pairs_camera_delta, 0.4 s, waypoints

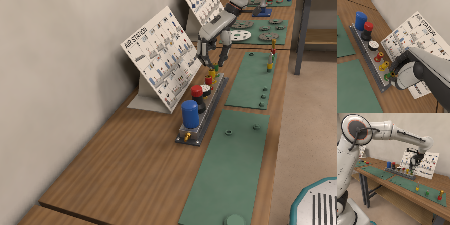R 184 -193 1099, 14 81 57, -97 22 -8, 16, tips 21 48 176, 34 85 177, 9 85 178, -14 57 89, -30 57 81. Base. Camera 598, -13 -80 -58

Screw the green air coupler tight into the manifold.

position x=+0 y=+0 z=+0 rotation rx=+4.6 ry=+24.1 rz=+17.5 grip=-14 thumb thumb_x=+3 thumb_y=+21 thumb_z=-6 index index_x=-2 index_y=-9 index_z=-3 middle middle_x=+0 middle_y=-10 middle_z=-4 ring ring_x=+0 ring_y=+1 ring_z=-7 little little_x=+0 little_y=+2 little_z=-5 | base forward=+0 left=+0 turn_left=+0.0
